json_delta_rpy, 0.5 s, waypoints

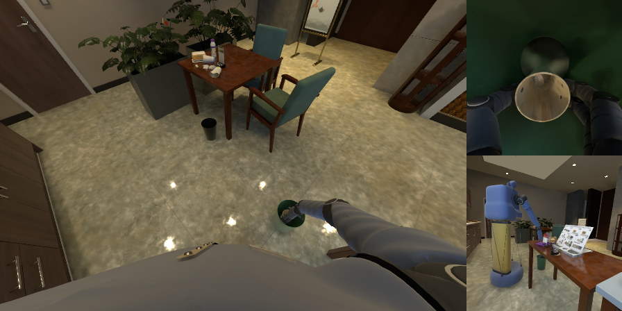R 552 -434 183, 8 9 -99, -76 64 0, 72, tips 0 -52 177, 15 42 178, -15 43 178. Base. Camera 129 -1 1588, 59 5 -80, 8 -100 0

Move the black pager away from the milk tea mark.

{"arm": {"position": {"x": 0.1, "y": 0.1, "z": 0.0}, "grip": 0.67, "thumb": {"thumb_x": 0.0, "thumb_y": -13.2, "thumb_z": 0.0}, "index": {"index_x": 0.0, "index_y": 18.1, "index_z": 0.0}, "middle": {"middle_x": 0.0, "middle_y": 17.1, "middle_z": 0.0}}, "base": {"forward": 0.2, "left": 0.1, "turn_left": 0.0}}
